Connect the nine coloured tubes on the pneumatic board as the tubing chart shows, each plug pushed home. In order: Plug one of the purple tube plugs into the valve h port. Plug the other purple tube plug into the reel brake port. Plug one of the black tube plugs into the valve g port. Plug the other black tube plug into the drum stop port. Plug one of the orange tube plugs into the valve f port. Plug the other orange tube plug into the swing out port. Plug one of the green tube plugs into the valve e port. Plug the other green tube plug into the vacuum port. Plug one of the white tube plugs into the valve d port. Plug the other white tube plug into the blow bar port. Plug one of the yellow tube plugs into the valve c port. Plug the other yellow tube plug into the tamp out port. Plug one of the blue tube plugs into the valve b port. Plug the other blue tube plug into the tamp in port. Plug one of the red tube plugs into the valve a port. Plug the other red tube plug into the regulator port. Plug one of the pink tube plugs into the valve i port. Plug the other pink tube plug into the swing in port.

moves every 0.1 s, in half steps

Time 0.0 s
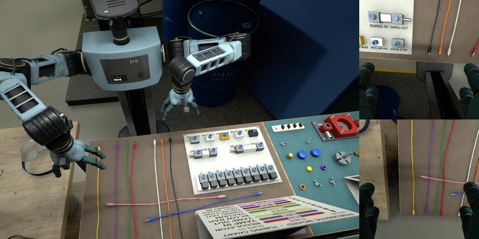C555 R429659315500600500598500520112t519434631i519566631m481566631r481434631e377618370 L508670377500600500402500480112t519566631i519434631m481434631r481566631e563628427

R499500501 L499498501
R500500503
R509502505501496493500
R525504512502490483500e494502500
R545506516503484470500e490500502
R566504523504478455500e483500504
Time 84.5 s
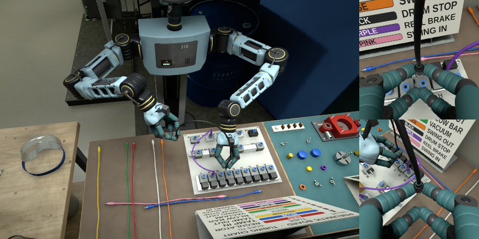C555 R500665346558570458441500419005t518489630i519510631m481506630r481496630e406658400 L553699334500572430400505505005t519511630i519490630m481496630r481506630e606645427

R500498503 L487520502
hold
hold
hold
hold
L502514504503502500500
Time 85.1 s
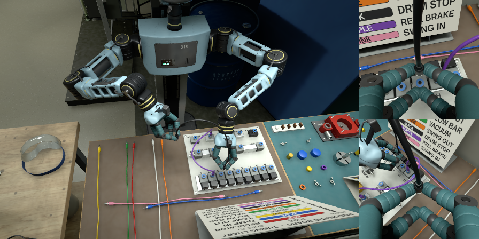C555 R500665346557570458441500419005t518489630i519510630m481506630r481496630e406658400 L552701334500572430400505505005t519511630i519490630m481496630r481506630e605647426

L503530506
L503544506506502500500
L502548504503500500500
L500544503
L499538504
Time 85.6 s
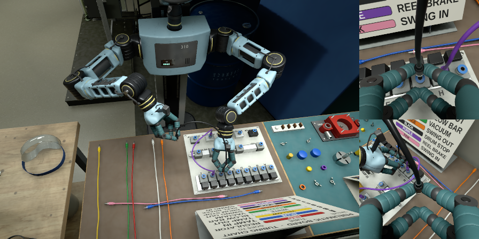C555 R500665346557570458441500419005t518489630i519510630m481506630r481496630e406658400 L553710334500573432400505506005t519511630i519490630m481496630r481506630e605650425

L500532503
L500526503
L500518503
L500508503
hold
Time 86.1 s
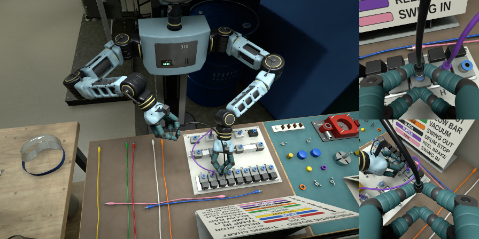C555 R500665346557570458441500419005t518489630i519510630m481506630r481496630e406658400 L553714335500573432400505506005t519511630i519490630m481496630r481506630e605652425

hold
hold
L500504503
L500508503
L500514503
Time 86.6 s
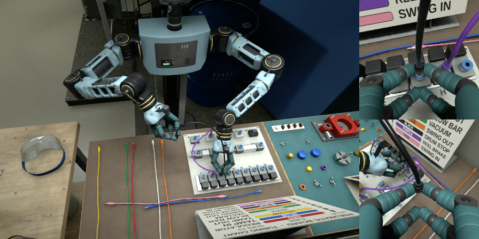C555 R500665346557570458441500419005t518489630i519510630m481506630r481496630e406658400 L553714335500573431400505506005t519511630i519490630m481496630r481506630e605652425

L500518500
L500520500
L500520500
L500522503
L500526503
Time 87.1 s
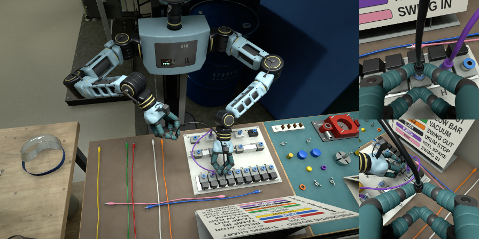C555 R500664346557570458441500419005t518489630i519510630m481506630r481496630e407658400 L553716335500572431400505506005t519510630i519490630m481496630r481506630e605654425

L501528501
L500528500
L500530500t500477487i500535476
L500530500
L501502499503500500500
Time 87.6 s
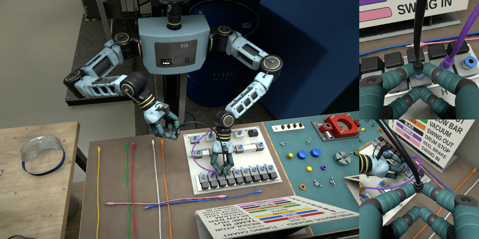C555 R500664347557570458441500419005t518489630i519510630m481506630r481496630e407658400 L553717335500571430400505506005t520510629i519489631m481497630r481506630e604655424

L501500499
hold
hold
hold
hold
L500500500503500500500
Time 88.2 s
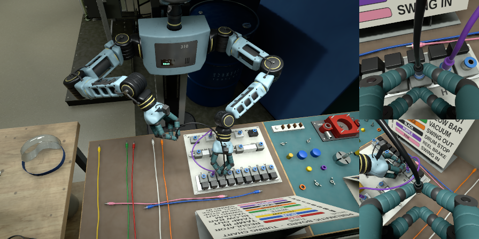C555 R500665346557570458441500419005t518489630i519510630m481506630r481496630e407658400 L553717335500572431400505506005t519510629i519489631m481497630r481506630e605654425

hold
L500498500503500500500
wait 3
Lt500483491i500528484m500525483r500474483
Lt500494498i500510496m500509496r500491496
Lt500501500i500499500m500499500r500501500
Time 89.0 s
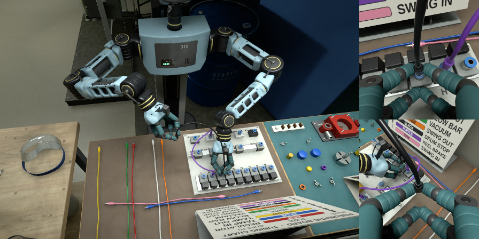C555 R500665346557570458441500419005t518489630i519510630m481506630r481496630e406658400 L553716335500573432400505506007t519511630i519488631m481495630r481507631e605654425

Lt500503500i500497500m500497500r500503500
Lt500503500i500497500r500503500
hold
Lm500498500
Lt500498500i500501500
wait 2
R502500504 L500498503t500500499i500499500m500496501r500502500
R506500514500502500500 L500492508m500496500
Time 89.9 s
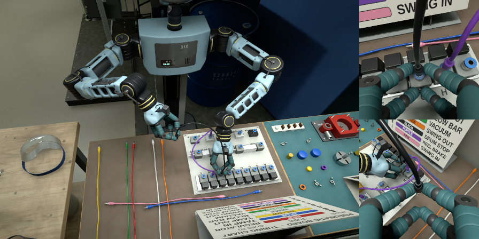C555 R500665346557570458441500419005t518489630i519510630m481506630r481496630e406658400 L553716335500573432400505506011t519513630i519486631m481492630r481510631e604654425

R515500528501506501500 L501484517
R529500551502510504500 L500470530m500499500
R541498573503514506500 L502456542t500501501i500499500m500495501r500504500
R558500597503518508500 L501440558t500503502m500494501r500504500
R567500613505522510500 L503426571i500499500r500504500
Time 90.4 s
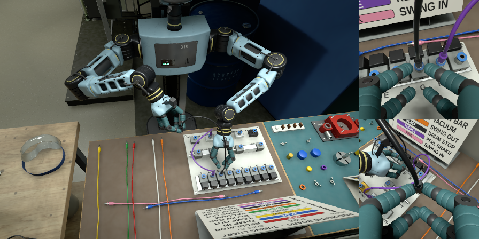C555 R506665356552572455435500424005t518489630i519510630m481506630r481496630e410656398 L553710340500573432400505506014t519514630i519484631m481486631r481514631e608651428

R572504620505524510500 L502412583t499502501i500499500
R572508617505524510500e589462465 L503402592t499502500
R564524602506522508500 L501398596503500500500m500499500
R554542580505518507500 L500396598506500500500t500501500
R542570552 L500396592513500498500e520452546
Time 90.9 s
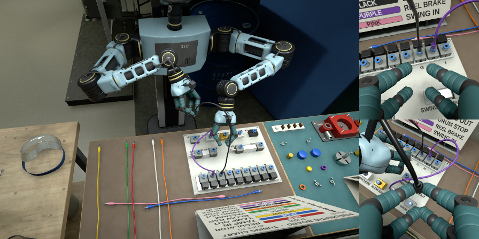C555 R519668377540577450424498435005t518489630i519510630m481506630r481496630e426650392 L553691358499573432400505506017t518517631i519483631m481483631r481516631e616644439

R529590524503506503500 L499396584521500498500
R519608506501502501500 L499394572531500499500
R513614495 L499394564540498498500
R508612494e494552503 L508398556547498499500
R505606494e493544505 L523402551548498501500
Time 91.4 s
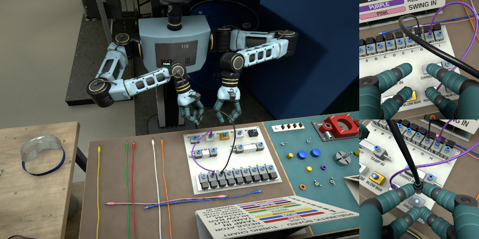C555 R524689379537578450422497437005t518489630i519510630m481506630r481496630e430659391 L554671373500585447400504506018t519517631i519483631m481483631r481517631e617634444

R503590497 L546414548548496501500
R501572499 L568426544547492502500
R500552500 L584440539547490502500
R499534501 L588448534544488502500
R499520501 L575460528537490501500e500488508
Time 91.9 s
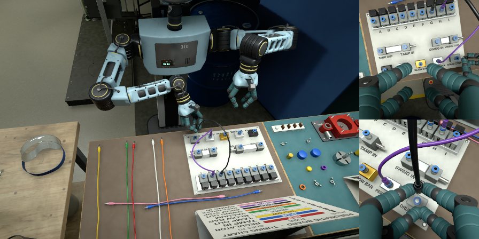C555 R525703378537578450422497437005t518489630i519510630m481506630r481496630e429665392 L567657381500597476400501502018t519517631i519483631m481483631r481517631e616631446

L555470520527492500500
L532482513
hold
hold
L500498503
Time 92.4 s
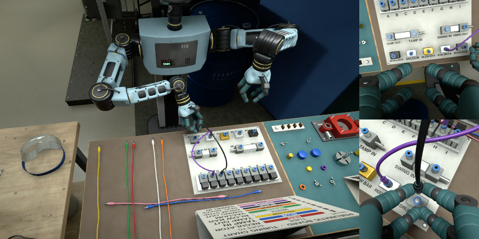C555 R525704378538578450422497437005t518489630i519510630m481506630r481496630e429666392 L574654384500599488400500499018t519517631i519483631m481483631r481517631e616629447

hold
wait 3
R496498502
hold
hold
hold
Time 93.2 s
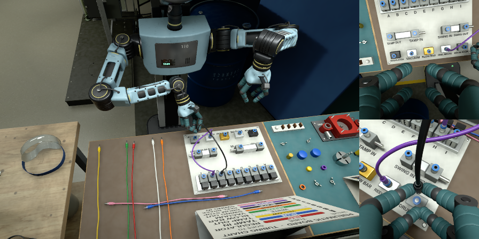C555 R525704378538578450422497437005t518489630i519510630m481506630r481496630e429666392 L575654384500599488400500499018t519517631i519483631m481483631r481517631e616629447

hold
R495516509500502494500
R492532514500502489500e479540514
R491544516500502489500e477560519
R493546510500500492500e483566522
R496544507e490558520
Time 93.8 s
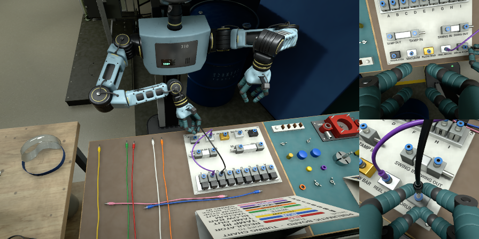C555 R524710380541576450422501438005t518489630i519510630m481506630r481496630e426673394 L574654384500599488400500498018t519517631i519483631m481483631r481517631e616629447

R497540503e495546517
R499532501e496538516
R499526501e498532514
R499518501
hold
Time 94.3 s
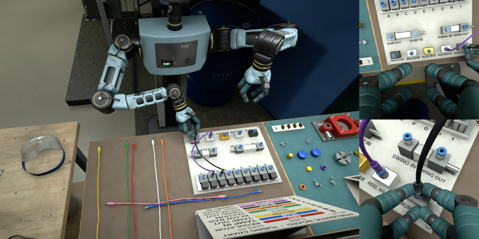C555 R524717380542576450422502437005t518489630i519510630m481506630r481496630e425681397 L575654384500599488400500499018t519517631i519483631m481483631r481517631e616629447

hold
hold
hold
R499506501
R499512501
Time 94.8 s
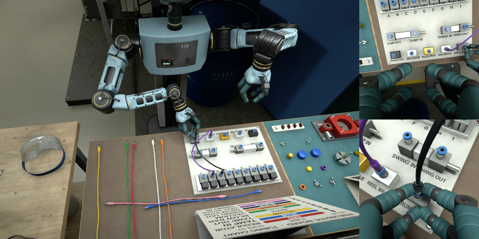C555 R524717380542575449422502437005t518489630i519510630m481506630r481496630e425681398 L575654384500599488400500498018t519517631i519483631m481483631r481517631e616629447

R499516501
R499518501
R499518501
R499522501
R499524501
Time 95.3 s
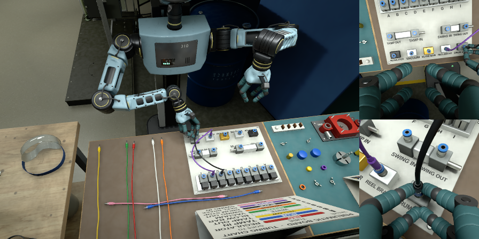C555 R524719380542575449422502438005t518489630i519509630m481506630r481496630e425683398 L574654384500599488400500499018t519517631i519483631m481483631r481517631e616629447

R499526501e500520508
R499526499e500524511
R499528499t500522488i500467478e503528514
R500500500500500500500e501496499
R500498497501500501500e503490494
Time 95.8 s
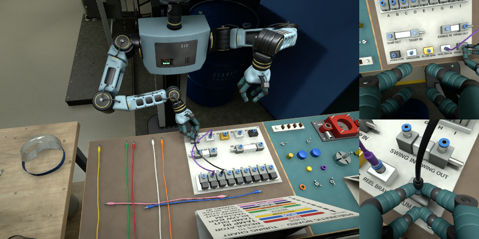C555 R523721381542575449422502438003t519490629i519509630m481505630r481496630e425686400 L574654385500599488400500499018t519517631i519483631m481483631r481517631e616629447

hold
hold
R501494499
hold
R501494499500500500500 L499500501
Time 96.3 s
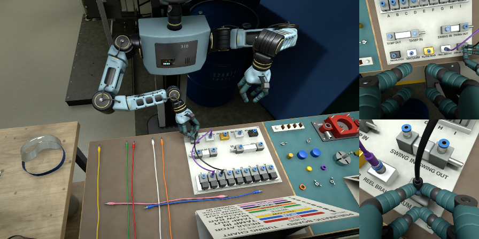C555 R524720381542575449422502438003t518490629i519509630m481505630r481496630e425684399 L574654384500599488400500499018t519517631i519483631m481483631r481517631e616629447

hold
R501492499500500500500
R501492499500500500500
R501490499
hold
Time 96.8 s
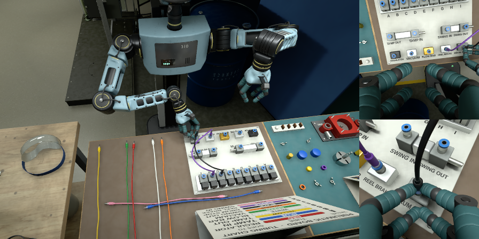C555 R524720381541576450422502438003t518490629i519509630m481505630r481496630e425684399 L574654384500599488400500499018t519517631i519483631m481483631r481517631e616629447

hold
hold
R499498501500500500500
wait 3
R499498501
hold
Rr500532475
Rm500469476r500531475
Rt500520489i500470480m500471478r500529477
R500496500t500510495i500484492m500487491r500514491
R501492499499500499500t500499500i500501500m500504500r500496500
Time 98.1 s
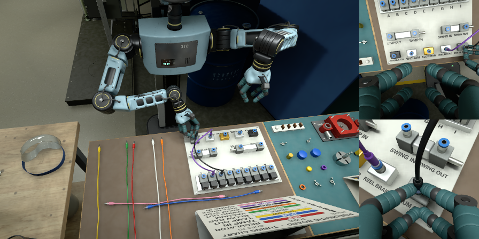C555 R523720381541576450422502438003t518490629i519509630m481506629r481495630e425684399 L574654384500599488400500498018t519517631i519483631m481483631r481517631e616629447

R503492497t500497500i500502500m500506500r500494500
Rt500497500i500503500m500507501r500493501
Rm500505501
R499498499m500503501r500498501
Rm500502501r500501500
Rt500501500i500501499r500500499
R496496504r500500499
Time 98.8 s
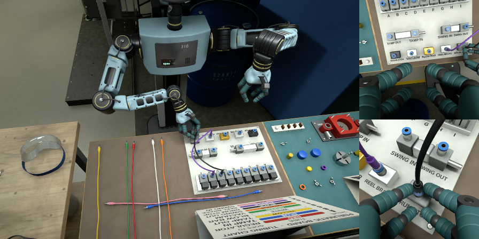C555 R524719380542576450422502438011t518486629i519513630m481510629r481489630e425684399 L575654384500599488400500498018t519517631i519483631m481483631r481517631e616629447

R493490507i500501500
R485476516
R478462526501500501500r500500501
R472442537504500504500m500502500r500499501
R466424543510500509500t500498501i500502501m500504501r500495501e495464485
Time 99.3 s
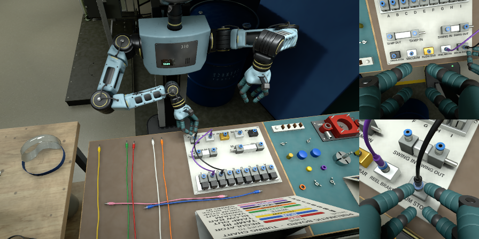C555 R521714384541577451422502438011t518487629i519514630m481512630r481489630e424682398 L574654384500599488400500499018t519517631i519483631m481483631r481517631e616629447

R461404546516500515500m500504501e507450477
R460386550525500520500t500497501i500502501m500504501r500496500e521438471
R461374548531500526500i500502500e538432467
R464364545534500528500e545408465
R468360541535500530500i500501500r500499500e540376469
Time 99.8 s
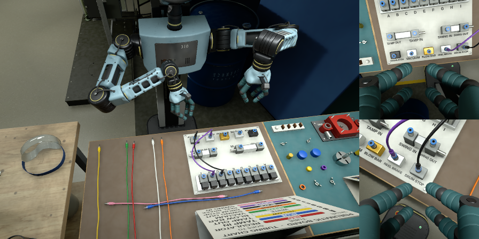C555 R513692393531588463421502438017t518484631i519516631m481517631r481484631e428670393 L574654384500599488400500498018t519517631i519483631m481483631r481517631e616629447

R472354537535498530500e532350477 Le499498499
R477354531534498528500e525338493
R483356525532500527500e522338509
R488374519528500523500e518358519
R491400513522500517500e514388523
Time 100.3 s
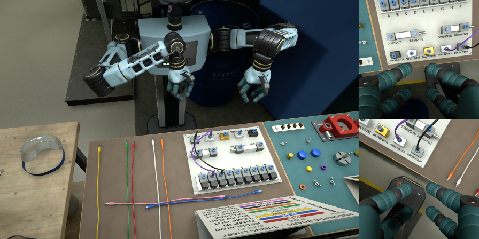C555 R509665398513598484422500438017t518484631i519517631m481517631r481483631e433640392 L575654384500599488400500499018t519517631i519483631m481483631r481517631e616629447

R495436509515500511500e507428520
R496466504509500505500
R497486503
hold
hold
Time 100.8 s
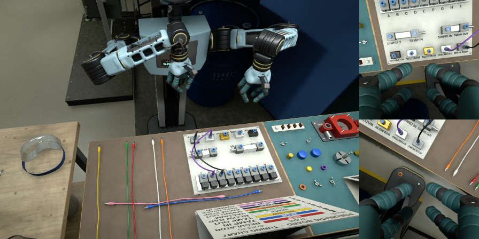C555 R508657399508599491422500438017t518484631i519517631m481517631r481483631e434631394 L575654384500599488400500499018t519517631i519483631m481483631r481517631e616629447

hold
B503496500
B510486500
B519473500
B527462500
